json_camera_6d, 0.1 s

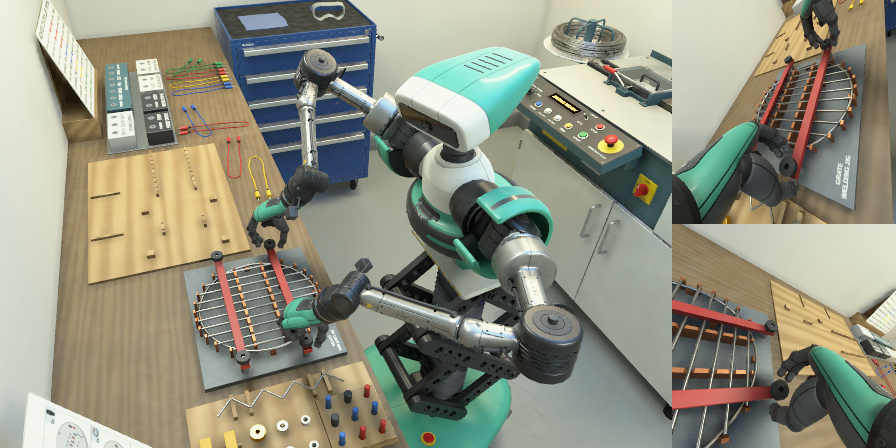R -166 45 1378, -2 78 62, -98 -15 15, 39, tips 14 20 124, 24 74 125, 6 73 125, -10 40 60, -22 40 54. L -62 234 1142, -1 78 63, 89 29 -34, 39, tips 15 -20 124, 24 -73 125, 6 -74 125, -10 -40 60, -22 -40 54. Base. Camera 965, 1 -78 -63
{"right": {"position": [-0.166, 0.045, 1.378], "rotation": [-0.209, 0.603, -0.769, -0.978, -0.146, 0.151], "gripper": 0.039, "thumb": [0.014, 0.020, 0.124], "index": [0.024, 0.074, 0.125], "middle": [0.006, 0.073, 0.125], "ring": [-0.010, 0.040, 0.060], "little": [-0.022, 0.040, 0.054]}, "left": {"position": [-0.062, 0.234, 1.142], "rotation": [0.447, -0.557, 0.700, 0.894, 0.287, -0.343], "gripper": 0.039, "thumb": [0.015, -0.020, 0.124], "index": [0.024, -0.073, 0.125], "middle": [0.006, -0.074, 0.125], "ring": [-0.010, -0.040, 0.060], "little": [-0.022, -0.040, 0.054]}, "base": [0.000, 0.000, 0.000]}

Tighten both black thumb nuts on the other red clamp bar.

{"right": {"position": [-0.166, 0.045, 1.378], "rotation": [0.177, 0.616, -0.768, -0.984, 0.095, -0.151], "gripper": 0.039, "thumb": [0.015, 0.019, 0.124], "index": [0.024, 0.074, 0.125], "middle": [0.006, 0.073, 0.125], "ring": [-0.010, 0.040, 0.064], "little": [-0.022, 0.039, 0.056]}, "left": {"position": [-0.063, 0.234, 1.143], "rotation": [0.076, -0.624, 0.778, 0.997, 0.058, -0.050], "gripper": 0.040, "thumb": [0.015, -0.019, 0.124], "index": [0.023, -0.074, 0.125], "middle": [0.006, -0.073, 0.125], "ring": [-0.010, -0.040, 0.064], "little": [-0.021, -0.039, 0.059]}, "base": [0.000, 0.000, 0.000]}
